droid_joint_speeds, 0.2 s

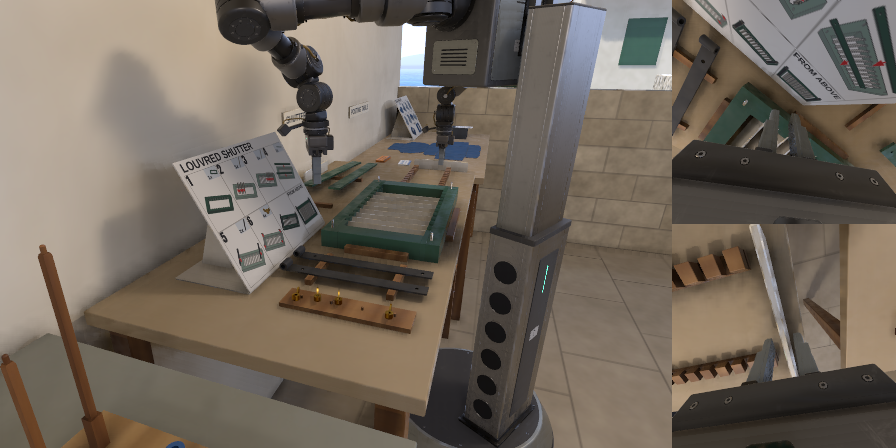R joints 76 44 -126 68 -44 6 -90, 512 -477 40, -1 0 -100, 49 -87 0, 27. L joints 85 64 -123 134 -63 -26 32, 303 380 159, 0 0 -100, 84 -54 0, 15. Torso joints 942. Base. Camera -545 1032 446, 71 -60 -37, -65 -76 0

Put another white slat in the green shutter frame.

[-0.08, -0.05, 0.00, -0.12, 0.05, 0.04, -0.03, 0.75, 0.00, 0.00, 0.00, -0.01, 0.00, 0.00, -0.01, 0.86, 0.000, 0.000, 0.000, 0.00]
